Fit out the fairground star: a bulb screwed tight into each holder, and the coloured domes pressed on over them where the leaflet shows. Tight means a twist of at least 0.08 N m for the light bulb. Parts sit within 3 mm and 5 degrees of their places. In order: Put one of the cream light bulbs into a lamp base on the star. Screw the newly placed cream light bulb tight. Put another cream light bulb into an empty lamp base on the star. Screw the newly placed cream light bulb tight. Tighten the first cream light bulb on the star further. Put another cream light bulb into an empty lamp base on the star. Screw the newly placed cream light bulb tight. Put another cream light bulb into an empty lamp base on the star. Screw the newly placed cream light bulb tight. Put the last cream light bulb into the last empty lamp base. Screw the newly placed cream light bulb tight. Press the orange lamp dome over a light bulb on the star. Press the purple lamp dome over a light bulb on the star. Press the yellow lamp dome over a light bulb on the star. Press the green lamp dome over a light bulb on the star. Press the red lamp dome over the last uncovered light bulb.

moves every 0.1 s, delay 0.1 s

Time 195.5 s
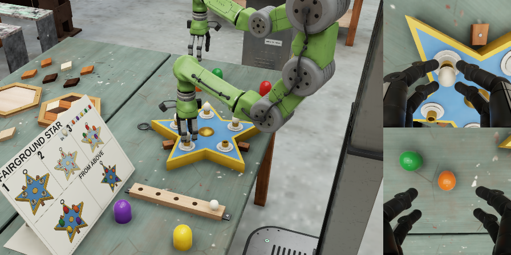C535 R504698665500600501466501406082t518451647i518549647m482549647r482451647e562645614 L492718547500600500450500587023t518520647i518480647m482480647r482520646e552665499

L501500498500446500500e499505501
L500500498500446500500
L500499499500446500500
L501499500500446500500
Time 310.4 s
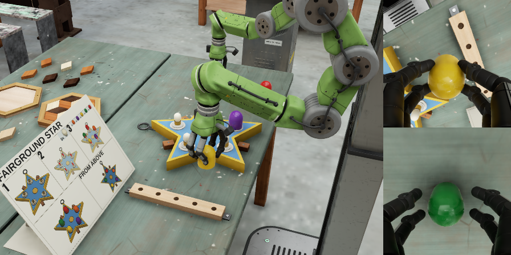C535 R525733683500600501466501406069t518457646i518542646m482542646r482458646e569650623 L508700501500600499427499432030t519522646i518475646m482475646r482523646e581659484

L514501537
L514500537
L514500538
L514500538
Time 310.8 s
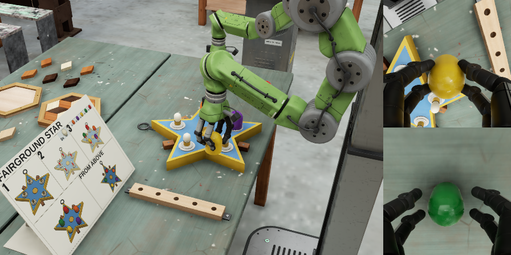C535 R525733683500600501466501406069t518457646i518542646m482542646r482458646e569650623 L514700517500600499427499432030t519522646i518475646m482475646r482523646e579660481

L515500538
L515501537
L514501538
L513502536
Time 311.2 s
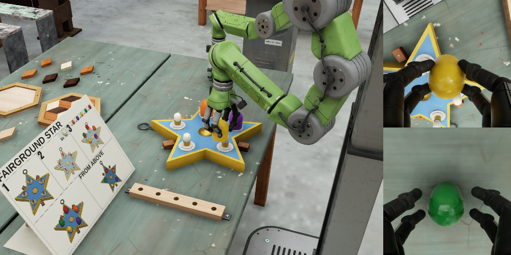C535 R525733683500600501466501406069t518457646i518542646m482542646r482458646e569650623 L521700536500600499427499432030t519522646i518475646m482475646r482523646e572662482

L513506532
L510513523
L505520513
L502523505
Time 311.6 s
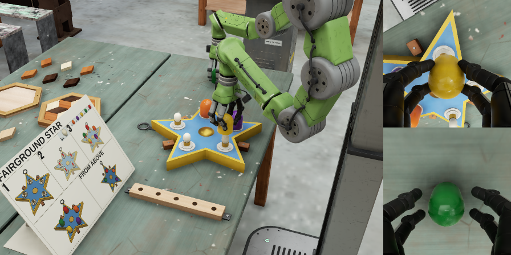C535 R525733683500600501466501406069t518457646i518542646m482542646r482458646e569650623 L524706545500600499427499432030t519522646i518475646m482475646r482523646e569665485

L502522501
L501519499
L501516498
L501513499
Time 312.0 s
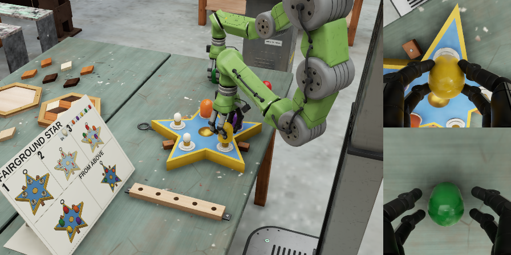C535 R525733683500600501466501406069t518457646i518542646m482542646r482458646e569650623 L525715545500600499427500432030t519522646i518475646m482475646r482523646e570666484

L500510499
L500507498
L500504499
hold
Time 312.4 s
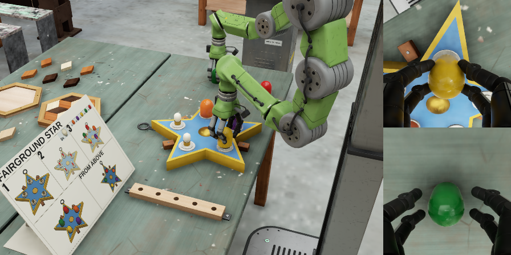C535 R525733683500600501466501406069t518457646i518542646m482542646r482458646e569650623 L524718545500600500427500432030t519522646i518475646m482475646r482523646e570667483

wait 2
L501500498
L501502498i501539480m501540481r501463482
L501503499
L501503499
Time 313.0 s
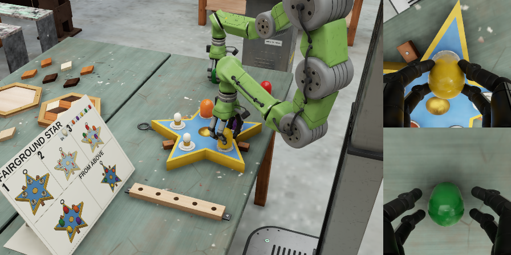C535 R525733683500600501466501406069t518457646i518542646m482542646r482458646e569650623 L525719545500600500427500432030t519522646i518475646m482475646r482523646e570667483

L501503499t498472487i501539480m501540480r501463481
L501503499
L501503499
L501503498i501539480m501540481r501463482
